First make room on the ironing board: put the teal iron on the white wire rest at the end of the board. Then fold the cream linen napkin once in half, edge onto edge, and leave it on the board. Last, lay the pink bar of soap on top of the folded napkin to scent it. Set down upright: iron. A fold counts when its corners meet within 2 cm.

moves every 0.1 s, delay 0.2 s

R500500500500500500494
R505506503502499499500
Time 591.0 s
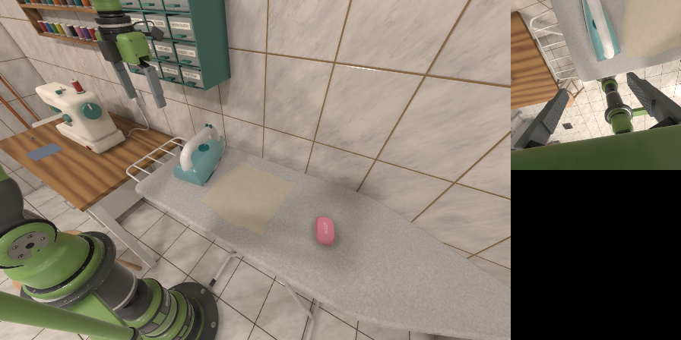C544 R427554372500600500587500451104

R513514508506498497484
R521523513509496496500
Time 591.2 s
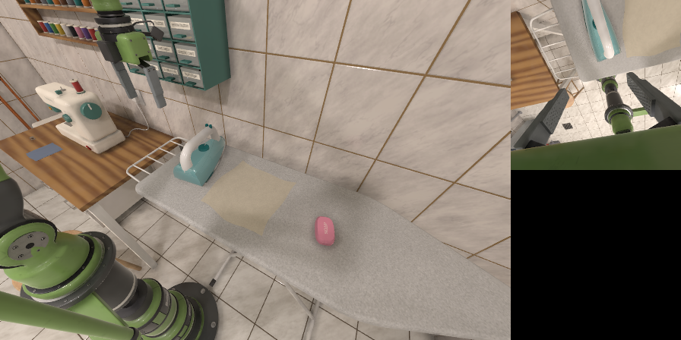C544 R428555372500600501587500451100

R527529516512494495488
R531533519514494493500
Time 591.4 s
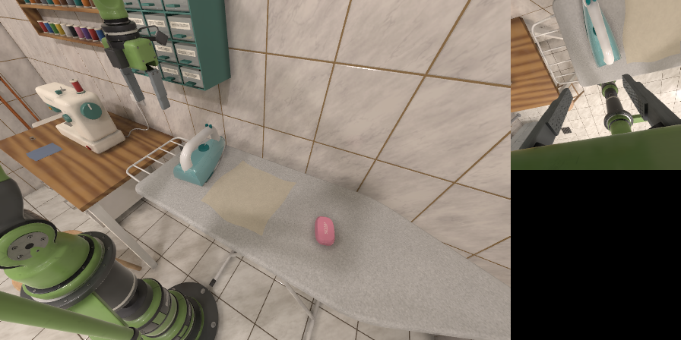C544 R432560375503600507589501454088

R531534520516494492492
R527533519513494493500
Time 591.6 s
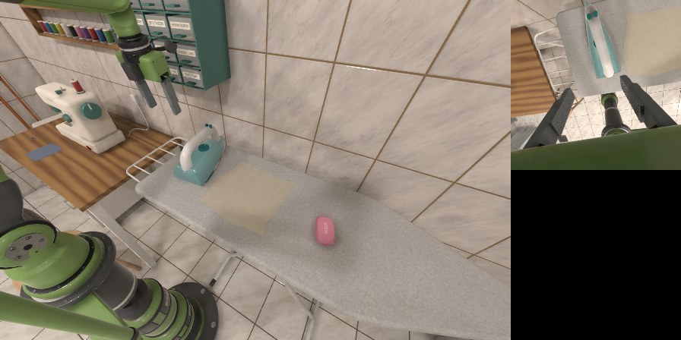C544 R438567379507598517591501458077

R522530515509496495500
R515526512505498497500
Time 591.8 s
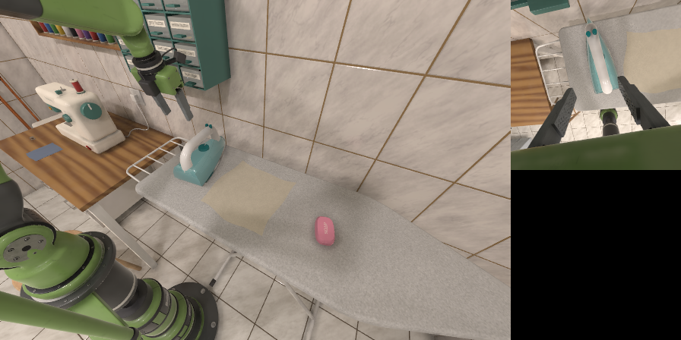C544 R444574383511596527592500462073

R509522509
R505515506501500500500
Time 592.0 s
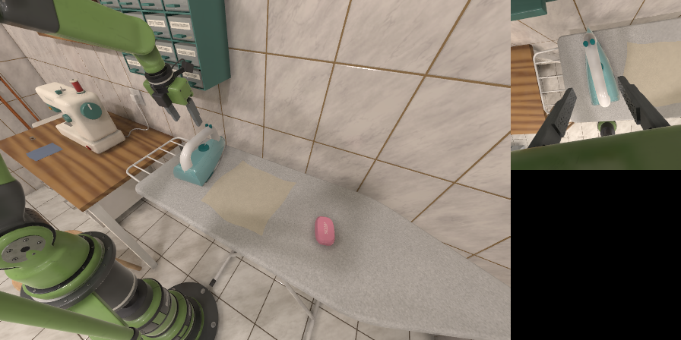C544 R447580385512594531593500463073

hold
hold
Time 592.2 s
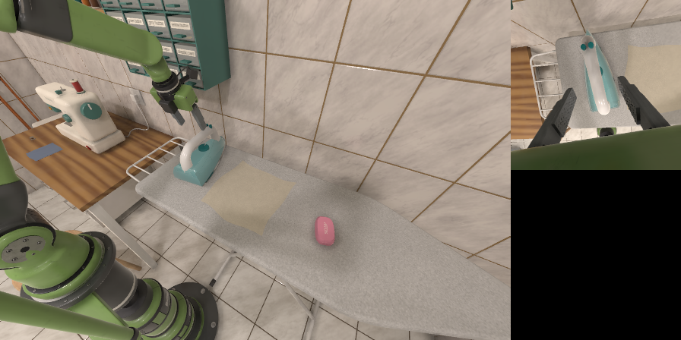C544 R449583387512594532593500464073

hold
R501509503500500500495
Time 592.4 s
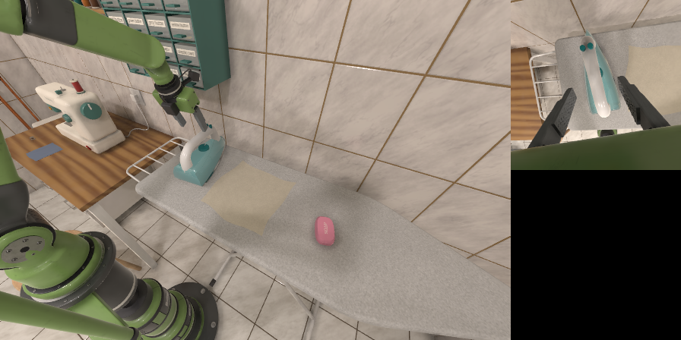C544 R449583387512594532593500463073

R502519507500500500487
R502526509
R502527510500500500483
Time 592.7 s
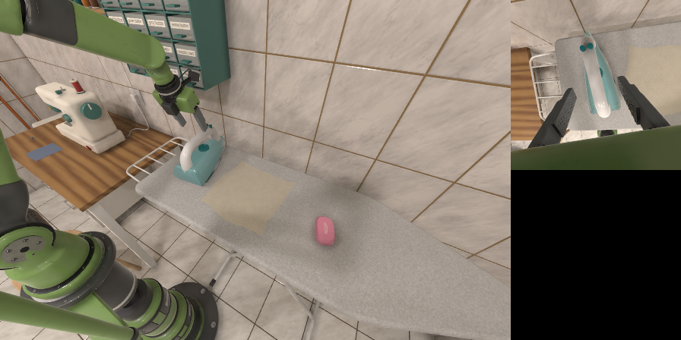C544 R449586388512594532593500463073

R503525509
R502522508500500500497
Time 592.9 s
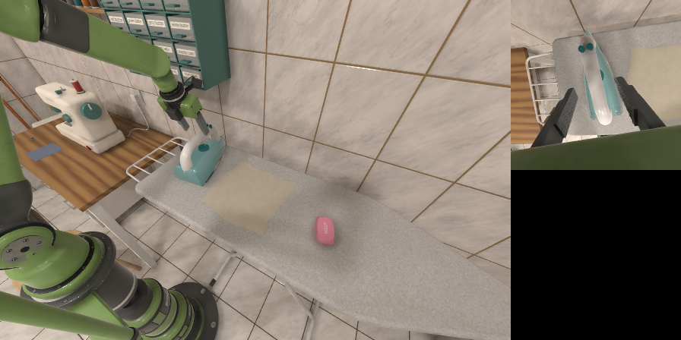C544 R449591390512594532593500463056

R502516506
R501512504
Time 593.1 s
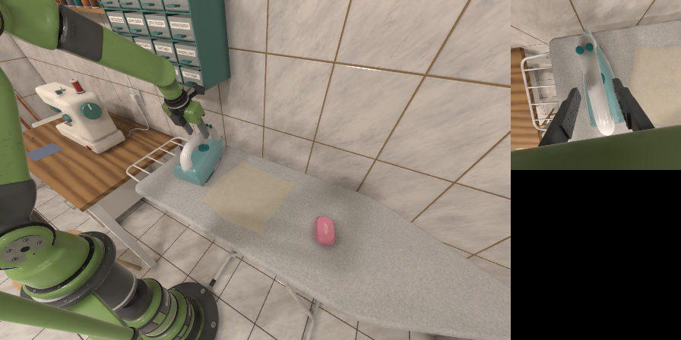C544 R450597392512594532593500463053

R501507502
R500503501
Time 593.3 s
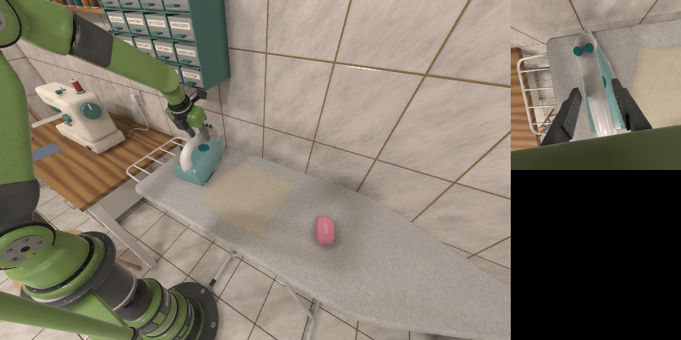C544 R450600393512594532593500463052

hold
R500499500500500500460
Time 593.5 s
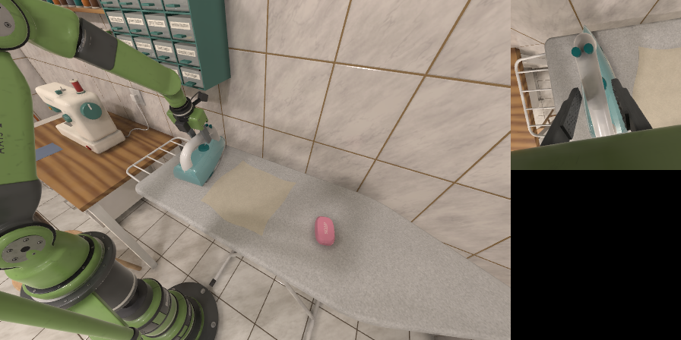C544 R451601393512594532593500463052

R500499500500500500460
R500500500500500500460
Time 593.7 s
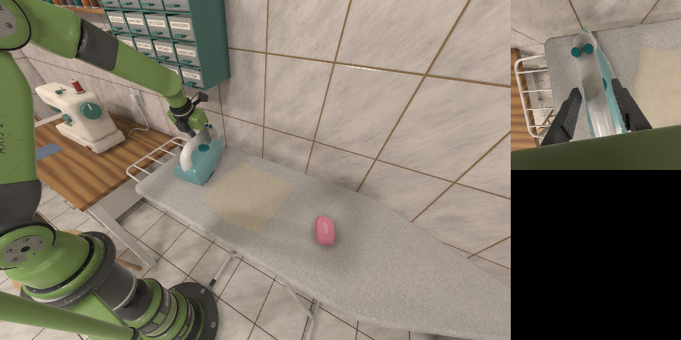C544 R451601393512594532593500463052

R500500500500500500460
R500500500500500500463
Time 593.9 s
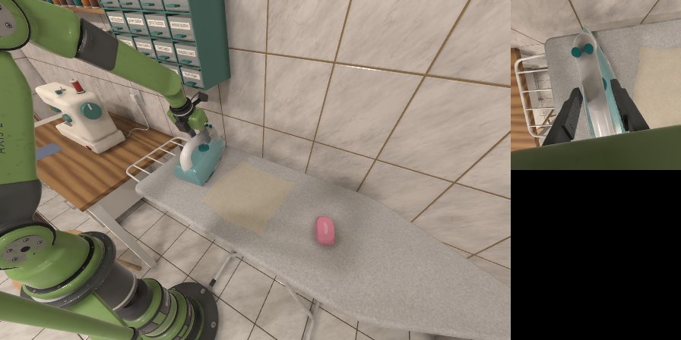C544 R451601393512594532593500463037

hold
hold
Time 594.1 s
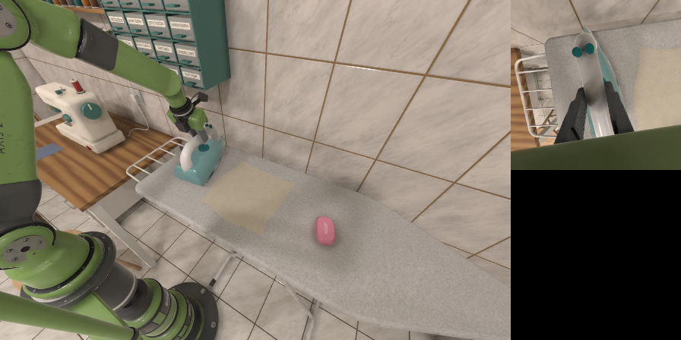C544 R450601393512594532593500463029

hold
R500492500
R498485500
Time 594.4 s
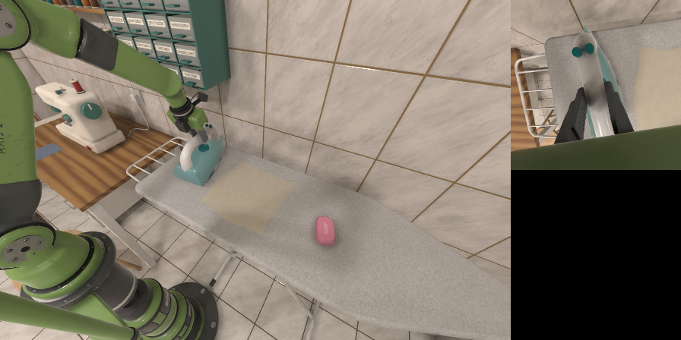C544 R450601393512594532593500463029

R490477504501501499500
R480475507502502499500
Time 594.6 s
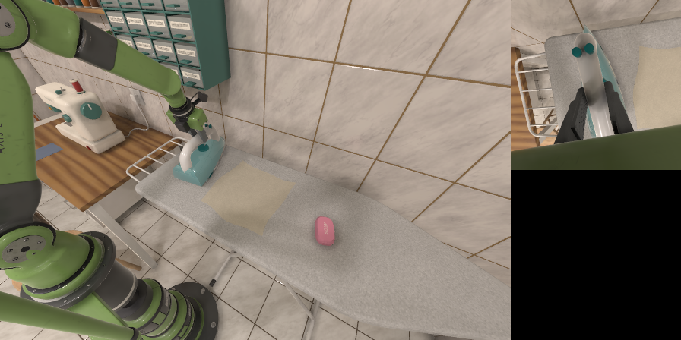C544 R450600393512595530593500463029

R466478508501503500500
R457487510501503500500
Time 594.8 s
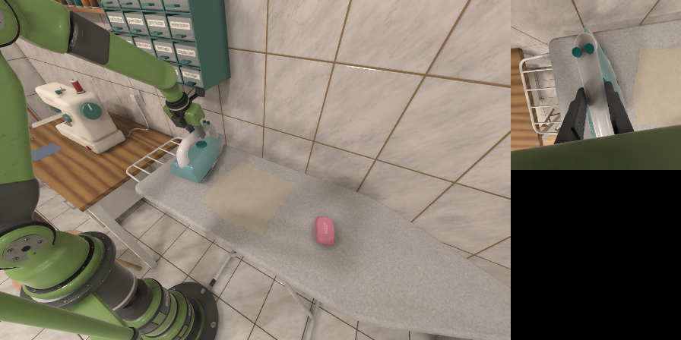C544 R446595394513594531592500462029

R451494512501503500500
R450498512501503500500
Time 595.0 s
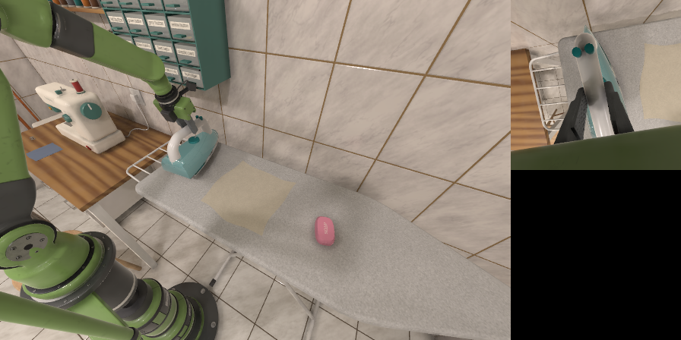C544 R437593396514594530591499459029

R451497512501503501500
R450497512501504501500
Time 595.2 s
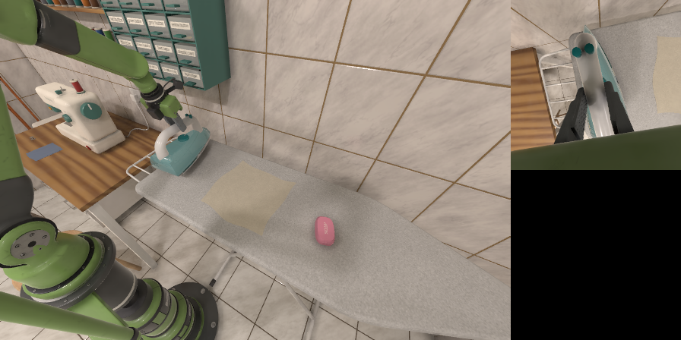C544 R427593399515594530590499457029

R450497512501504500500
R452499512501503500500
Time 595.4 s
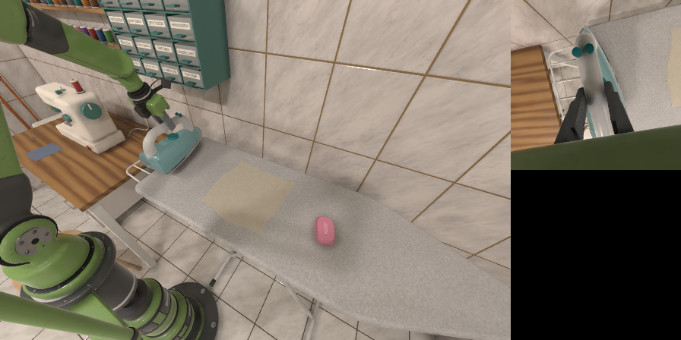C544 R416593401515594530589500454029

R457503511501503501500
R464508508500503501500
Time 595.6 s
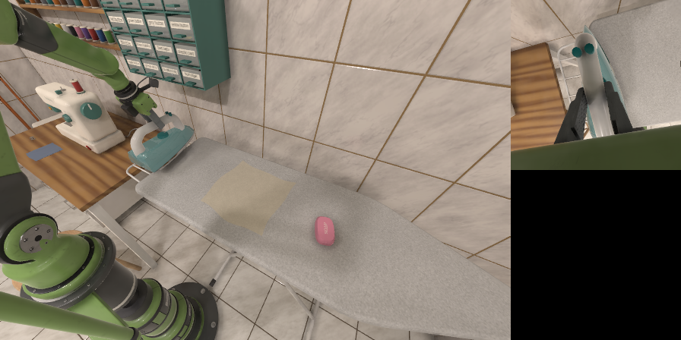C544 R406594404517594530588499452029

R475514506
R486519503
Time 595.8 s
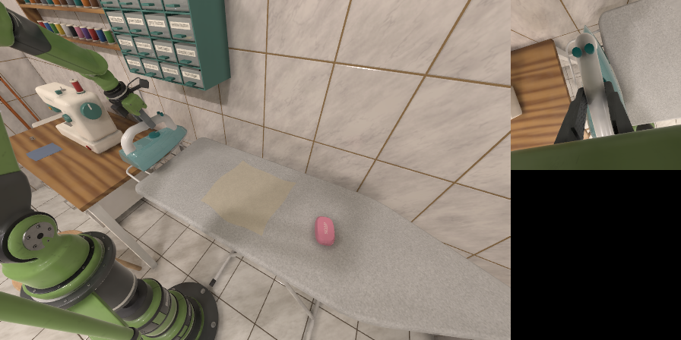C544 R398596406517594529586500450029

R494518500
R498513499
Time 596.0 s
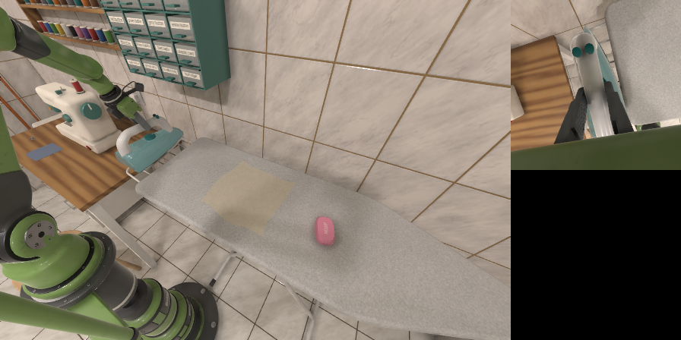C544 R395601407517594530586500450029

R499507499
R500504500
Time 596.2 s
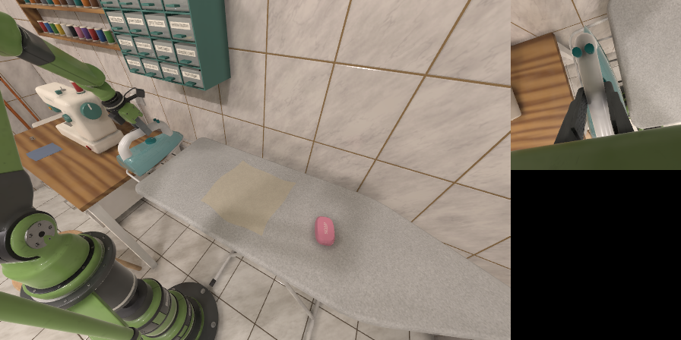C544 R394604407517594529586500450029

hold
R500499499
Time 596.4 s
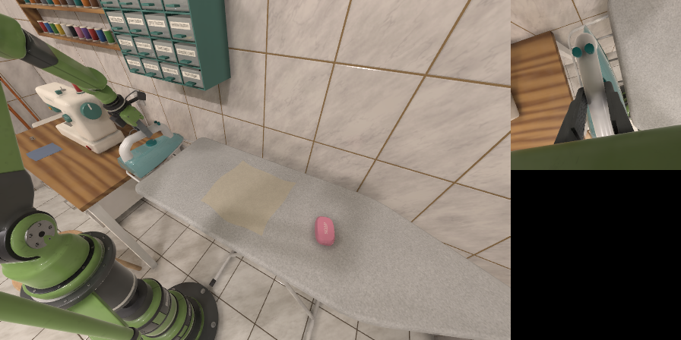C544 R394606407517594529586500450029

hold
hold
R500497500
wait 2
